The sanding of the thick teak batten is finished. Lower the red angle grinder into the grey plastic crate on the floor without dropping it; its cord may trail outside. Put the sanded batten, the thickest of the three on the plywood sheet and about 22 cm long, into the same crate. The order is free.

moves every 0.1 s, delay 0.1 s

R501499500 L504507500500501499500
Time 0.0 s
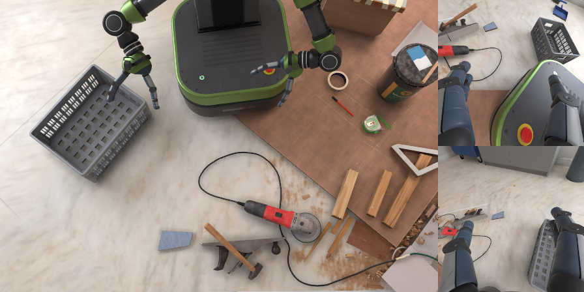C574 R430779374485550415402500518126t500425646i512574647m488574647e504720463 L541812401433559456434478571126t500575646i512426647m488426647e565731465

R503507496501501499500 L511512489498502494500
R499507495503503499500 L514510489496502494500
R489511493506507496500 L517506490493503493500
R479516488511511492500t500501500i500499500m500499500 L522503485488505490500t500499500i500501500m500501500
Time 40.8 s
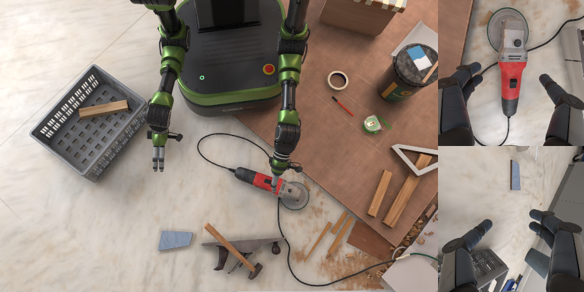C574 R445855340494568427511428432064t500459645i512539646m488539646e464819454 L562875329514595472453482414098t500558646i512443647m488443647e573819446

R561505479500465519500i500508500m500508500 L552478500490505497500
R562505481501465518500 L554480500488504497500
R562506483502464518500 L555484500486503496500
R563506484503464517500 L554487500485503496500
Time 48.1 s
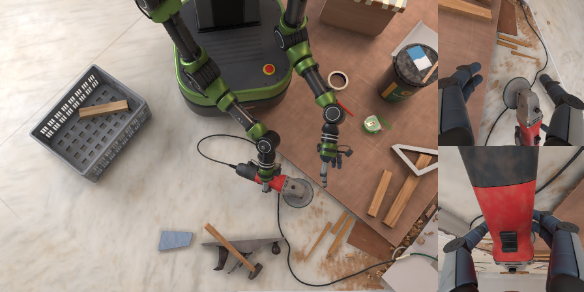C574 R553884328531594483540503592059t500461645i512536647m488539647e491811413 L606858329522575438443458429098t500558646i512443647m488443647e572820454

hold
R500493499
R498486499
R491477499500501500500
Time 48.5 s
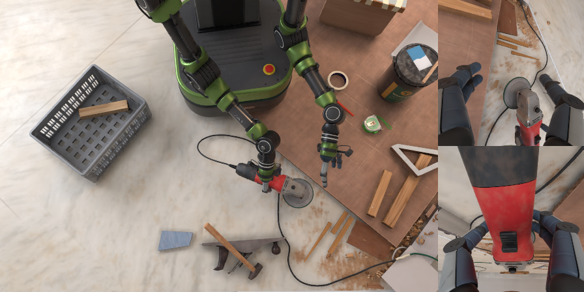C574 R553883328531594483540503592059t500461645i512536647m488539647e491811413 L606858329522575438443458429098t500558646i512443647m488443647e572820455

R481472500
R468471501500503500500
R457471501500504500500
R448472502500506500500
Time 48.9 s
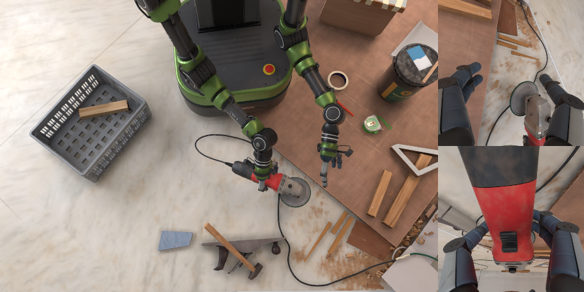C574 R547875328531594483541503591059t500461645i512536647m488539647e485814417 L606858329522575438443458429098t500558646i512443647m488443647e572820455

R444474503500507500500
R442476505499508500500
R441477506499509500500
R441477507500510500500
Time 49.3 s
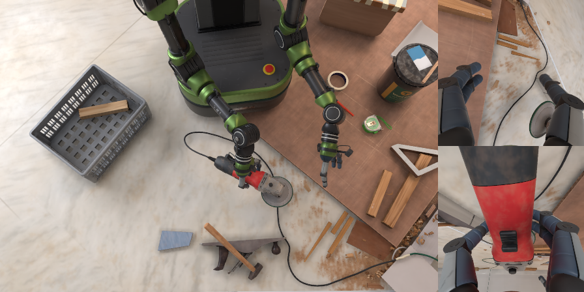C574 R527867329529594480548503587059t500461645i512536647m488539647e475818426 L606858329523575438443458429098t500558646i512443647m488443647e572820455

R442477508500512500500
R442478509500513501500
R442478510500513501500
R442478511500514501500
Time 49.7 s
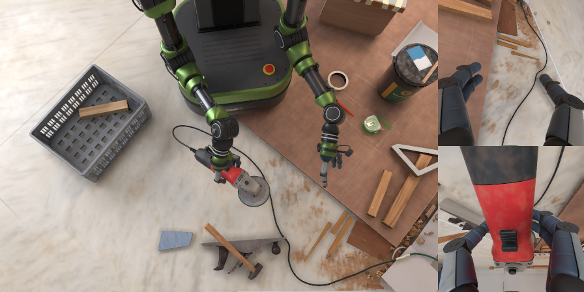C574 R506861332527593476560503580059t500461645i512537647m488539647e467819435 L606858329523575438443458429098t500558646i512443647m488443647e572820455

R442478512500515501500
R443478514500516501500
R443478514500517501500
R443478515500517500500
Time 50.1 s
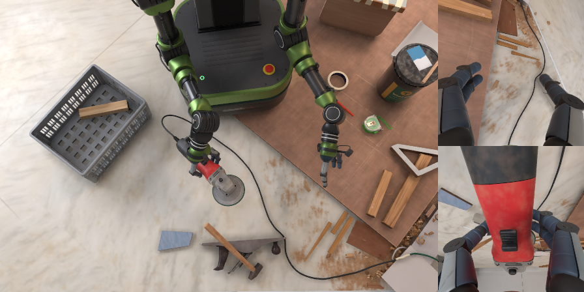C574 R485854336522594472574503568059t500461645i512537647m488539647e462820444 L606858329523575438443458429098t500558646i512443647m488443647e572820455

R444478516500518500500
R444478518501519501500
R445477518501519501500
R445478519501520501500
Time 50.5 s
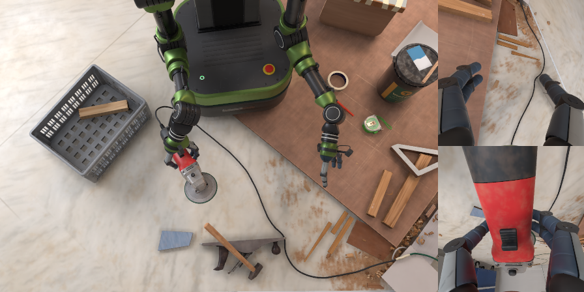C574 R463848342516593468587503550059t500461645i512537647m488539647e461819451 L606858329523575438443458429098t500558646i512443647m488443647e572820455

R446480520500521501500
R446483522500522501500
R446486522501523501500
R446490523501523501500
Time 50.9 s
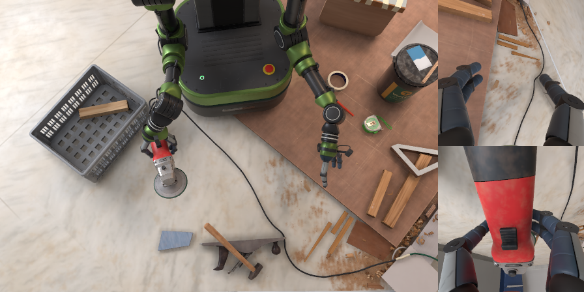C574 R443842349507593465597502526060t500461645i512537647m488539647e463819455 L606858329523575438443459429098t500558646i512443647m488443647e572820454

R446493523501524501500
R447495524501525501500
R449496524501525501500
R450497524501525501500
